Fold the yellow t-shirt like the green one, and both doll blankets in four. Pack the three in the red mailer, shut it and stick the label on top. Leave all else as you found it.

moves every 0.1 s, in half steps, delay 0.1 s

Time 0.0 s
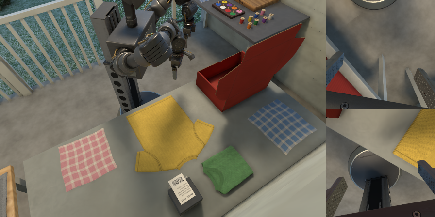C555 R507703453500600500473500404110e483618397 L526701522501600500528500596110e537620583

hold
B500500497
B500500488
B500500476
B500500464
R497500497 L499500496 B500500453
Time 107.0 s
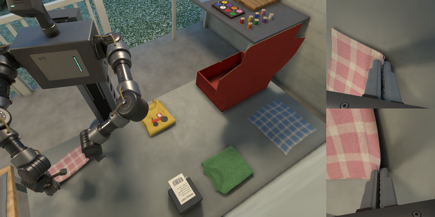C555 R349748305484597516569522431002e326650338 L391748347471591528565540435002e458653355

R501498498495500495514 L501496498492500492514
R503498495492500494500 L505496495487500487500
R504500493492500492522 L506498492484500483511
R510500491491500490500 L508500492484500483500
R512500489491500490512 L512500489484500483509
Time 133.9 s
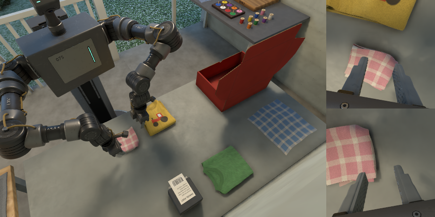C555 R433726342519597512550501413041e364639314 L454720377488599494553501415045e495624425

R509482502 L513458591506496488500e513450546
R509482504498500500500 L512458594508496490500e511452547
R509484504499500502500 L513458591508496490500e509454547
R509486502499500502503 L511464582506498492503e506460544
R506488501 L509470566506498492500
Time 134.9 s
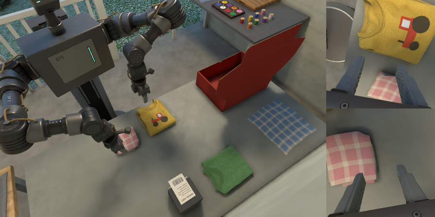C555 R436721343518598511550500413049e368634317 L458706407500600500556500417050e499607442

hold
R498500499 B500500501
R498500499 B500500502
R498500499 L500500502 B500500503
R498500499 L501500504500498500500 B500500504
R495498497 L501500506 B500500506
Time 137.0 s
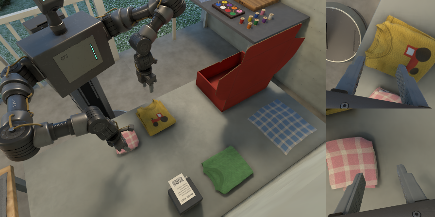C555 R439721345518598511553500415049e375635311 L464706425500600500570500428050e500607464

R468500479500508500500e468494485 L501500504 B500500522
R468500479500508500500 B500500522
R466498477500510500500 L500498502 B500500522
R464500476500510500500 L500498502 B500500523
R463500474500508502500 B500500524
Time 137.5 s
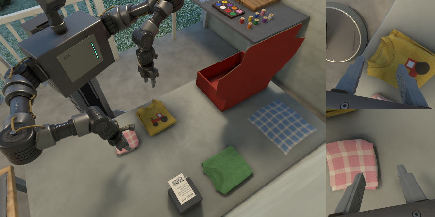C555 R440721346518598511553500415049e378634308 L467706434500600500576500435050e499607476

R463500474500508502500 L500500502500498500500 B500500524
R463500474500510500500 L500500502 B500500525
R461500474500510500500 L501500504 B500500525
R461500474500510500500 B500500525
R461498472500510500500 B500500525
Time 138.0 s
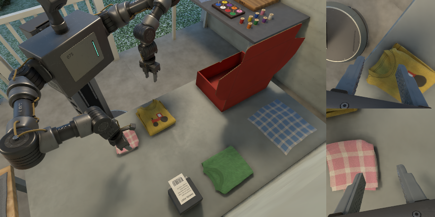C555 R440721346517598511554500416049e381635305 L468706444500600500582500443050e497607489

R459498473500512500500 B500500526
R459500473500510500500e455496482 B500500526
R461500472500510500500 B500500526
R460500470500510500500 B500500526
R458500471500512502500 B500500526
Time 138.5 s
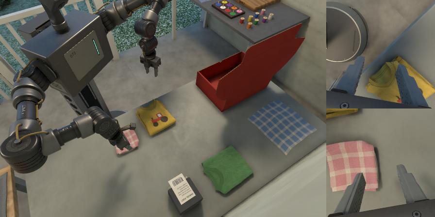C555 R441721346518598511554500416049e384635302 L469706454500600500587500451050e493607502

R456500471500512502500 L498500500 B500500525
R456500471500510500500 B500500525
R458500471500510500500 B500500526
R461500472500510500500 B500500525
R461500472500510500500 B500500525
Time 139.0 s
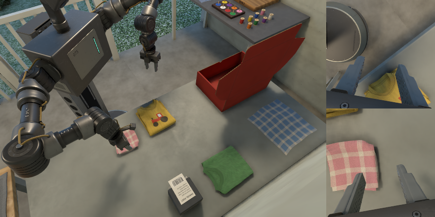C555 R441721346517598511554500416049e386636299 L468706465500600500591500459050e488607514

R461500472500512500500 B500500524
R461500472500510500500 B500500524
R461500472500510500500 L500500498 B500500523
R461500472500510500500e452498487 B500500523
R461500474500510500500 L501500498 B500500522
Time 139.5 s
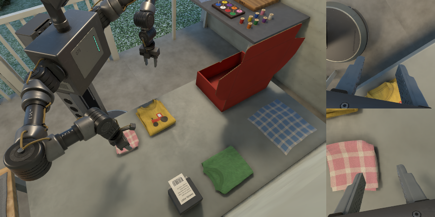C555 R441721346518598511554500416049e387637296 L466706474500600500594500467050e482607525

R464500476500510500500 B500500522
R464500476499510502500 L501500498 B500500521
R465500475500508502500 L500500498500502500500 B500500520
R466500477500508500500 L500500498 B500500519
R466500477500508500500 L499500496 B500500519
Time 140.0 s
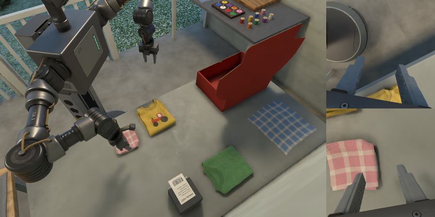C555 R440721346517598511553500415049e388638295 L465706481500600500597500474050e476607534

R468498477500508500500 B500500518
R470500478500508500500 L501500498 B500500517
R471500480500508500500 L501500498 B500500516
R473500482500508500500 L501500498500502500500 B500500515
R475500481500508500500 L501500496 B500500513
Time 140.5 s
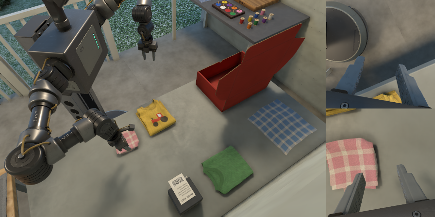C555 R439721345518598511553500415049e387640294 L463706487500600500598500480050e471607541

R476500483500506500500 L501498496 B500500513
R478500485500506500500 L501498496 B500500512
R478500487 B500500511
R480500486498504500500 L501500496500502500500 B500500509
R481500488498504500500 L501500496 B500500508
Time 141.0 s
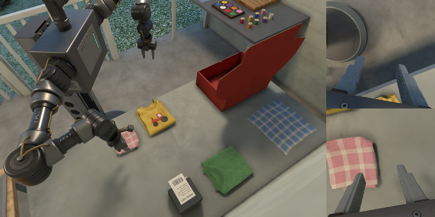C555 R438721345518598511552500415049e386642294 L462706491500600500599500483050e467607545

R483500490500506500500 L501500496 B500500507
R488500491 L501500496 B500500506
R488500493500504500500 L501500496500502500500 B500500505
R490500494 L503500495
R490500494 B500500502
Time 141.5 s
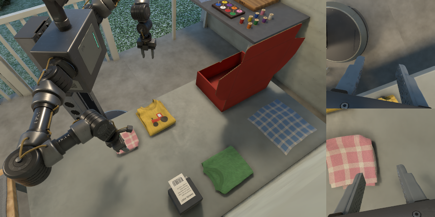C555 R437721344518598511551500414049e384643293 L461706492499600500599501484050e465607546

R493500496500502500500 L501500496
R495500497 L501500496
R495500497 L501500496500502500500
hold
hold
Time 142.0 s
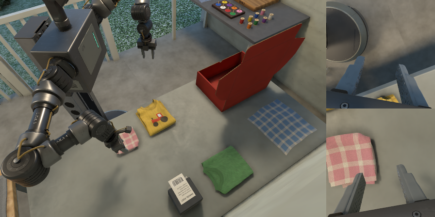C555 R436721343518598510550500414049e383644293 L462706491499600500599501484050e465608546

hold
B500500503
B500500516
B500500535
L501500504 B500500551
R503498505 B500500556
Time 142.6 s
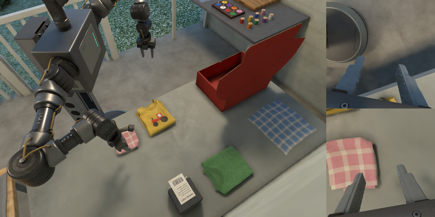C555 R441721346518598512554500416049e390644294 L460706495499600500599501488050e461608550

L499500504 B500500552
L498500500 B500500538
B500500519
R497502495 B505500504
L501498496 B514500498
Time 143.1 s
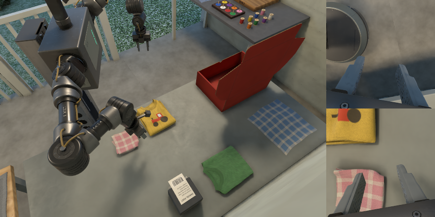C555 R457721361516598514567500425049e415644301 L452706511499600499600501503050e445608565

B524500499
B534500500
B545500500
B553500500
R502500500 B559500500
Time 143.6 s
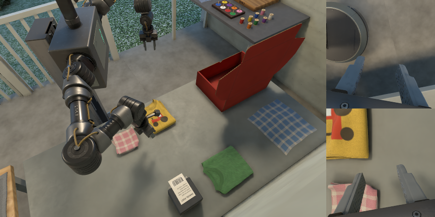C555 R470721362516598514566500425049e428644302 L466706512500600500600500503050e459607566

B564500500
L502502500 B567500500
B569500500
B570500500
B568500500
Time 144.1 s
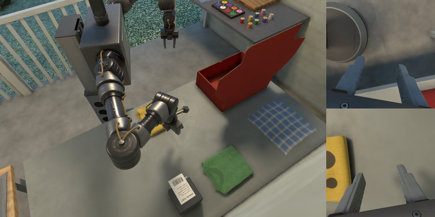C555 R504721366516598514566500425049e461644306 L500706516499600500600501503050e493608570

B563500500
B558500500
B551500500
B544500500
B535500500
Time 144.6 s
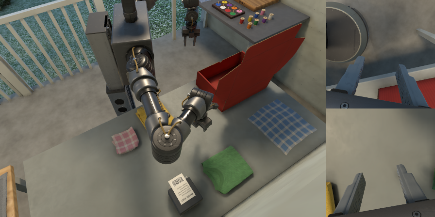C555 R537721370516598514566500425049e494644310 L532706520499600500600501503050e525608574

B524500500
B513500500
hold
hold
hold
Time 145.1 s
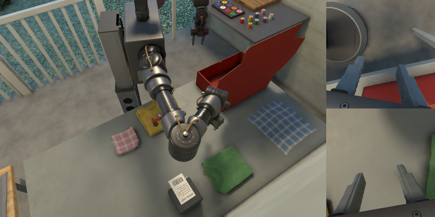C555 R548721371516598514566500425049e505644312 L544706521499600500600501503050e536608575

hold
hold
hold
hold
hold
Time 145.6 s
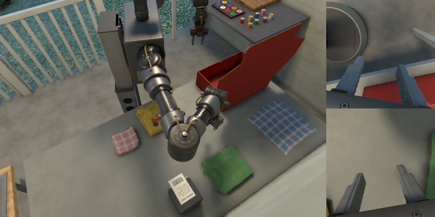C555 R547721371516598514566500425049e505644312 L543706521499600500600501503050e536608575

R518500496500502500500
R539502491500504500500
R563504487500508500500
R580506483500510498500
R589508483500510498500
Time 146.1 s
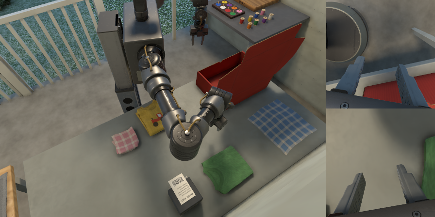C555 R554721370516598513564500423049e508644313 L543706521499600500600501503050e536608575

R591508485500510498500
R592508489501510498500
R592510491500510498500e555492526
R591510493500510498500e559490532
R589510496500508498500e557490532
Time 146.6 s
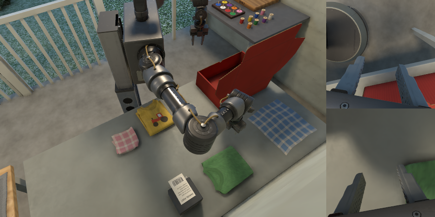C555 R576724366518598513558500418049e520642318 L543706521499600500600501503050e536608575

R590512498500506498500
R588514500
R589514504
R588514506
R590516508
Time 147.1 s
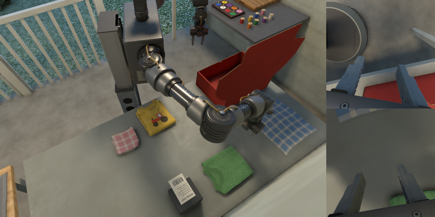C555 R598727366519598512554500416049e535641328 L543706521499600500600501503050e536608575

R586516509
R572514510e551502550
R551510507
R528506504
hold
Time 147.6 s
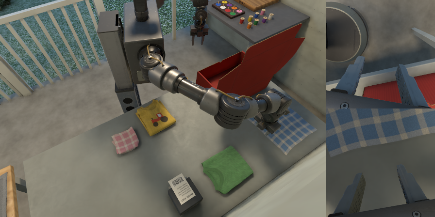C555 R618731368519598512554500416049e549643341 L543706521499600500600501503050e536608575

R500500500
hold
hold
R509504502
R517512504
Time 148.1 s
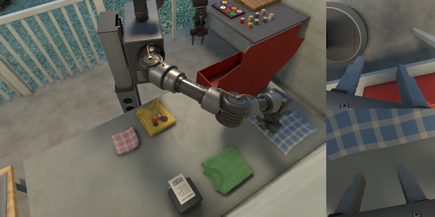C555 R619731368519597511554499416049e550643342 L543706521499600500600501503050e536608575

R528520506
R534526506
R537532508
R534536506
R530534507500500498500
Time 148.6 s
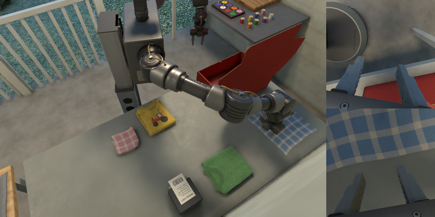C555 R626736370519598512554499416049e556647349 L543706521499600500600501503050e536608575

R528536508
R524540507
R522540507
R515534505
R511524504
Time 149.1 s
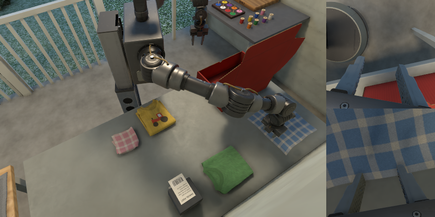C555 R632746371519597512554499416049e561654359 L543706521499600500600501503050e536608575

R506512501
hold
hold
hold
R499502502
R500504502
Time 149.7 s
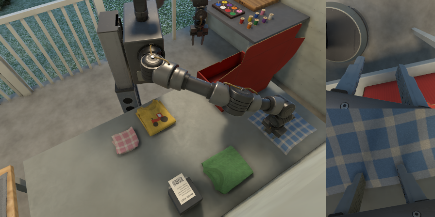C555 R634749372520597511554499416049e562657362 L543706521499600500600501503050e536608575

R500506500
R502506500
hold
R500506502
hold
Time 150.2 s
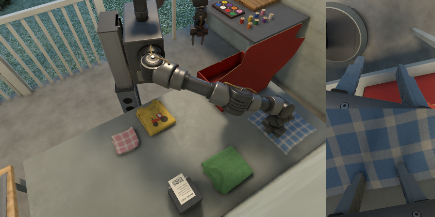C555 R634750372520597511554499416049e562658363 L543706521499600500600501503050e536608575

hold
hold
hold
R500506500500500500494
hold
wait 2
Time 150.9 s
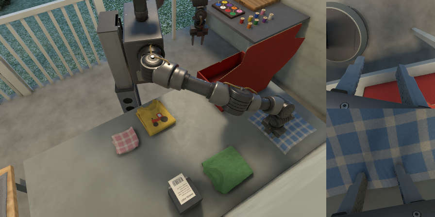C555 R634750372520597512554499416043e563658363 L543706521499600500600501503050e536608575

R500506498500500500496
hold
hold
hold
R499506496498500500494
hold
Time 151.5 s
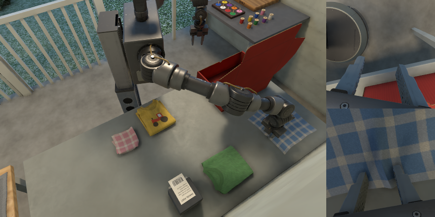C555 R634750372520597512554500416040e563658363 L543706521499600500600501503050e536608575

hold
hold
R499508496500500500495
hold
R499506496
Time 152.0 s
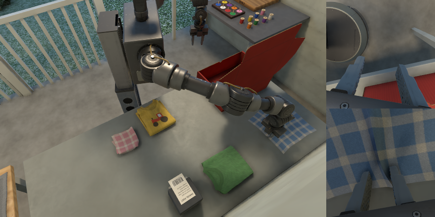C555 R634750372520597512554500416029e563658363 L543706521500600500600501503050e536608575

hold
R499508496498500500495
hold
R498506499
R498506499500500500500
R497508497500500500495
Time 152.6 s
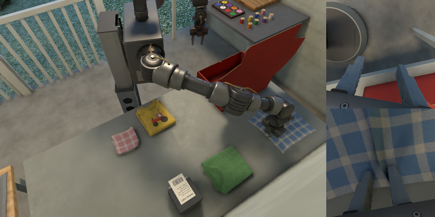C555 R634750372520597512554499416024e562658363 L543706521500600500600501503050e536608575

hold
hold
hold
R498508499500500500495
hold
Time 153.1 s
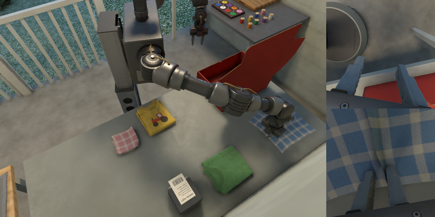C555 R633750372520597512554499416015e562658362 L543706521499600500600501503050e536608575

R497506497
hold
R500508498499500502495
R500508498
R498508499
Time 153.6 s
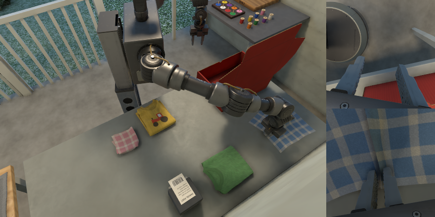C555 R633750372520597512554499416011e562658362 L543706521499600500600501503050e536608575

R498506499500500500500
R498508499500500500496
hold
hold
hold
R497506497500500500495
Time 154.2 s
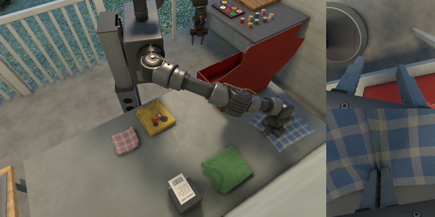C555 R633750372520597512554499416004e562658362 L543706521500600500600500503050e536608575

hold
R497508497
hold
hold
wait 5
R490504500499502502500
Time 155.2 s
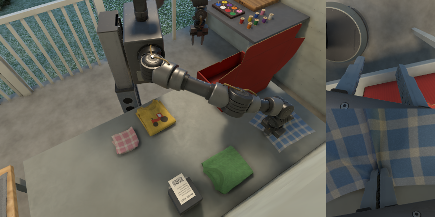C555 R633750372520597512554499416002e561658361 L543706521499600500600501503050e536608575

R481500505500506502500
R470492511501510504500
R460486515503512503500
R457482518503512503500
R455484517502512501500
